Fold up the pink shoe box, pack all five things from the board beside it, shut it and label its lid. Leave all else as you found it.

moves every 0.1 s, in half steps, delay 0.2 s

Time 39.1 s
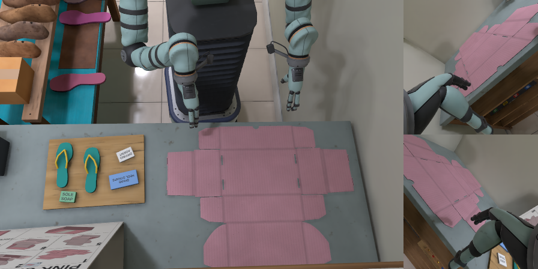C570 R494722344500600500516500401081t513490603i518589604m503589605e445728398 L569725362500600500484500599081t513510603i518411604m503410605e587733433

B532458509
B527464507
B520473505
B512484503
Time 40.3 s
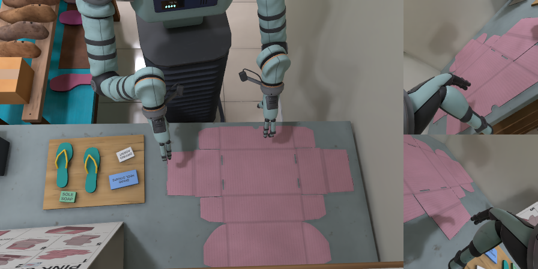C570 R478722323500600500519500402081t513490603i518589604m503589605e428728375 L553725343500600500481500598081t513510603i518411604m503410605e569733415

R512498484500492500500 L534496478500502500500
R522500464501486501500 L567496449503504500500
R525500456504482502500 L579496435
R524500455503482500500 L582496435501502501500
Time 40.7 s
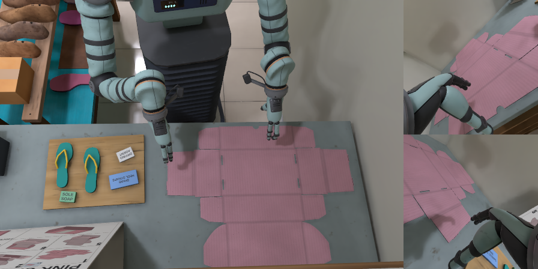C570 R481722320499600501524501403081t513490603i518589604m503589605e427725371 L560725338500600501482499598081t513510603i518411604m503410605e574730412

R524498457501482499500 L580494439501504501500
R522496462500482500500 L577492442500504500500
R522498462501482501500 L578492441500504500500
R521500460503482500500 L581492438501504499500
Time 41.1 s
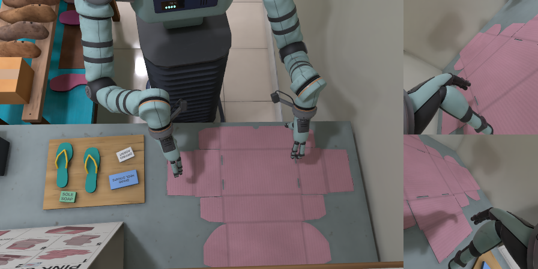C570 R486723310498600503537504407081t513490603i518589604m503589605e427720364 L578725324499600504485496599081t513510603i518411604m503410605e584722405

R521500460501482499500 L583494437501504499500
R521498460501482499500 L581494438
R521498460501484499500 L581492441500502500500
R522496464500484500500 L574492448500502500500
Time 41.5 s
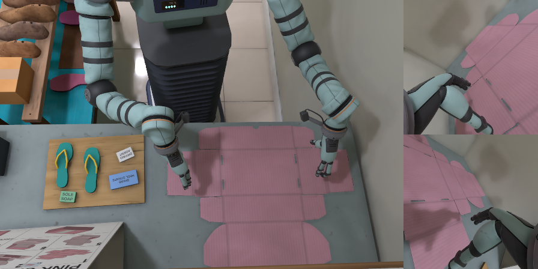C570 R491724302497600505548506413081t513490603i518589604m503589605e429715359 L594725312499600506488494599081t513510603i518411604m503410605e589714399

R514496480500490500500 L544494469499502499500
R503496495 L513494491
hold
hold
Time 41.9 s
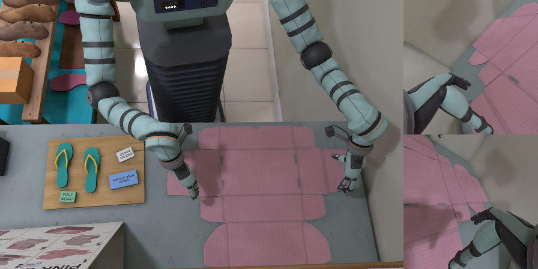C570 R495724295496600506556508417081t513490603i518589604m503589605e432710355 L607724303498600507489493599081t513510603i518411604m503410605e592704390

hold
hold
L499496501
R497496503 L496494501
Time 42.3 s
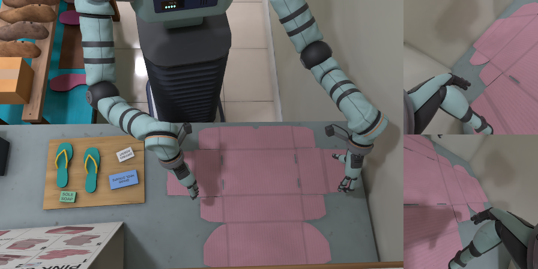C570 R494724295496600506556507417081t513490603i518589604m503589605e432710355 L607724303499600506489493599081t513510603i518411604m503410605e592704390

hold
hold
hold
R498528491 L498526491
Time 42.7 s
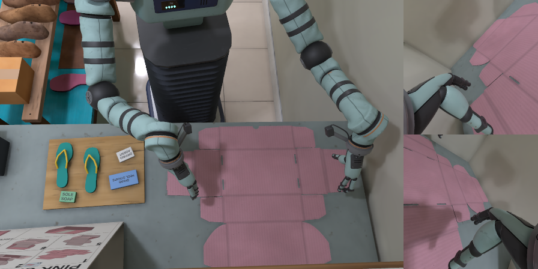C570 R494723296496600506556507417081t513490603i518589604m503589605e432710355 L606724303499600506489493599081t513510603i518411604m503410605e592704390

R497556481500498500500 L498554480
R497562481 L498558480
R498554486 L498550486
R498542491 L499540493
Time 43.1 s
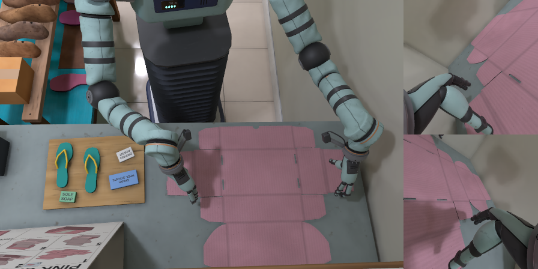C570 R494732293496600506556507418081t513490603i518589604m503590605e432711356 L607732300499600507489493599081t513510603i518411604m503410605e590704389

R497530500 L497530500
R495516512 L488516511
R494504524 L480502523
R489502539 L477498537
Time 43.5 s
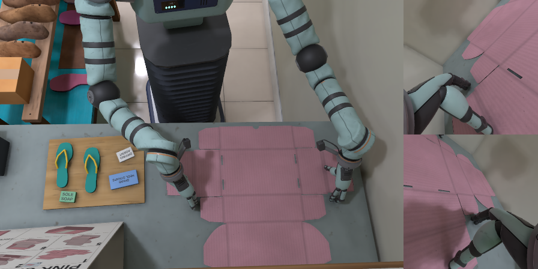C570 R494740291496600506556507418081t513490603i518589604m503590605e431713357 L606740298499600507489493599081t513510603i518411604m503410605e589705389

R483502550 L475498547
R476502557m501496501 L473500557
R471500561 L471500564
R471500564m500495501 L472500565503502500500m500502501
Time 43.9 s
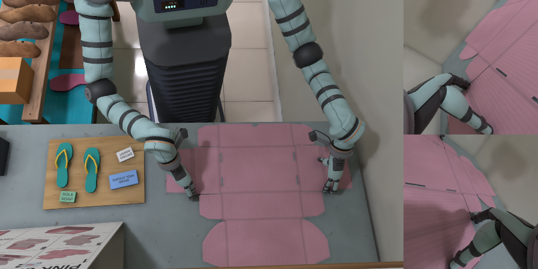C570 R491741301497600505556506418081t513490603i518590604m503593604e426719364 L601741308499600506489494599081t513510603i518410604m503409605e589714399

R472502562m500495501 L472500565e496532547
R474502564 L475500565i500501501m500503501e493532546
R472502565 L474502564
R475502562i500498501 L474502561m501504500
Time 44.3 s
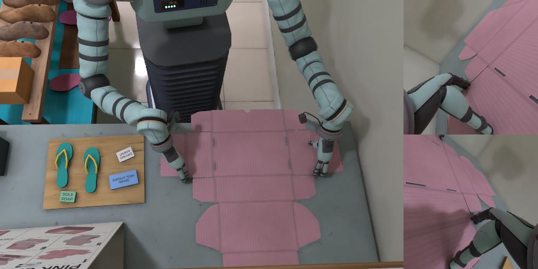C570 R485741314497600504556505418081t513490603i518590604m503590605e419725372 L595741322500600505490495599081t513510603i518410604m503409605e589722410

R479502554m500496501 L476500554
R483502542 L482500540
R489500526 L487498525m501503501
R494492511 L495490510i501499500
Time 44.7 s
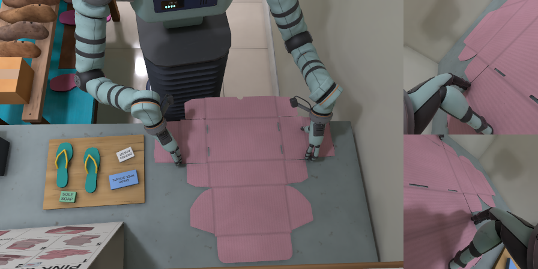C570 R481741325497600504556505418081t513490603i517590604m503590605e414728378 L591740332500600505490495599081t513510603i517412605m503410605e588725418

R497482497503502500500i501498501 L496480496501500501500
R500476476505508488500i501499500m500499501 L473468484492502500500m500501500
R502476458504512472500i500501500m500502500 L445460477482506498500m499498500
R502478445505516461500m500503499 L422456473475510499500
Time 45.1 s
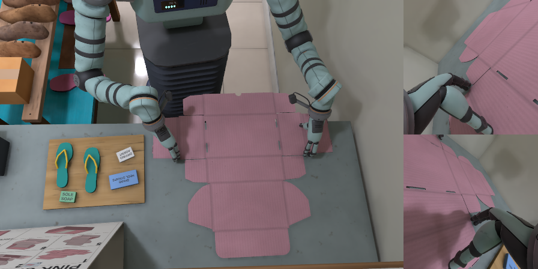C570 R480738326498600506555506417081t513490603i518588605m503586606e413728379 L589738332499600505490495599081t513510603i518412605m504413606e588726419

R501480438507520454500 L419458473472510498500i499499500
R504482435506522449500 L447472483482506500500
R504482432504524448500
R504484432506524449500
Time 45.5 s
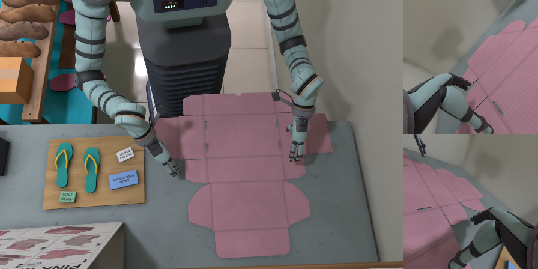C570 R482734313529595510544496410081t513489603i518588605m503589605e414728378 L573730326501599487496513599081t513510603i518411604m503411606e583728416

R507486432506524449500e534508502
R507488432504524451500e541506501
R506488438504522453500
R504492462500514470500
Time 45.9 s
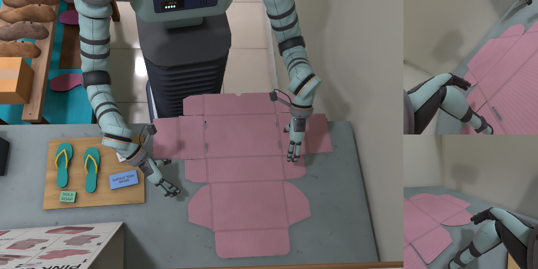C570 R485731297564576507525488404081t513489603i518588605m503589605e419729378 L573729325500599486496514599081t513510603i517412605m503411606e583728416

R501496489499506490500
hold
hold
R499498501
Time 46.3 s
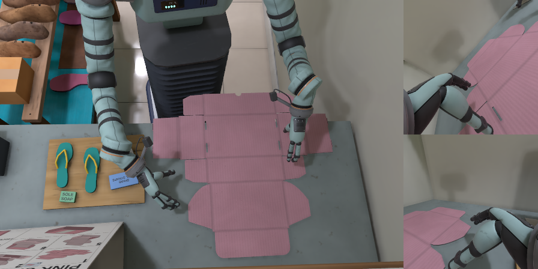C570 R486729290577564502515486402081t513489603i518588605m503589605e424729377 L573729325500599486496514599081t513510603i517412605m503411606e583728416

hold
B496499500
B484498500
L497494505499500499500 B469497500
B458496501
